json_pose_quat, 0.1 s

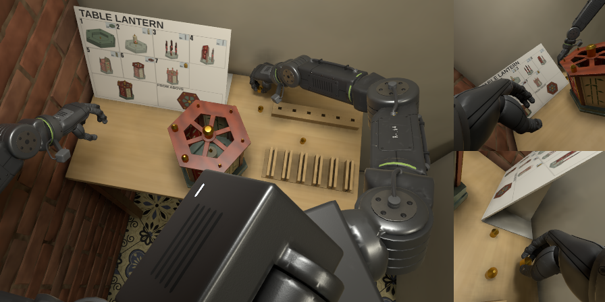R 587 -259 55, 0 0 -100, 85 52 0, 10, tips 12 27 104, 21 48 105, 5 51 105, -8 34 53, -18 33 49. L 517 198 260, -4 -27 -96, -74 66 -15, 30, tips 13 -17 105, 20 -60 106, 5 -60 105, -8 -34 56, -18 -33 50. Base. Camera 81 29 1063, 32 -11 -94, -34 -94 0
{"right": {"position": [0.587, -0.259, 0.055], "rotation": [0.000, 0.488, 0.873, 0.000], "gripper": 0.010, "thumb": [0.012, 0.027, 0.104], "index": [0.021, 0.048, 0.105], "middle": [0.005, 0.051, 0.105], "ring": [-0.008, 0.034, 0.053], "little": [-0.018, 0.033, 0.049]}, "left": {"position": [0.517, 0.198, 0.260], "rotation": [0.074, 0.397, -0.907, 0.117], "gripper": 0.030, "thumb": [0.013, -0.017, 0.105], "index": [0.020, -0.060, 0.106], "middle": [0.005, -0.060, 0.105], "ring": [-0.008, -0.034, 0.056], "little": [-0.018, -0.033, 0.050]}, "base": [0.000, 0.000, 0.000]}

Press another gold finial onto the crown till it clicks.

{"right": {"position": [0.548, -0.240, 0.099], "rotation": [0.000, 0.427, 0.904, 0.000], "gripper": 0.006, "thumb": [0.013, 0.030, 0.104], "index": [0.020, 0.047, 0.105], "middle": [0.005, 0.050, 0.105]}, "left": {"position": [0.516, 0.198, 0.260], "middle": [0.005, -0.061, 0.105]}, "base": [0.000, 0.000, 0.001]}
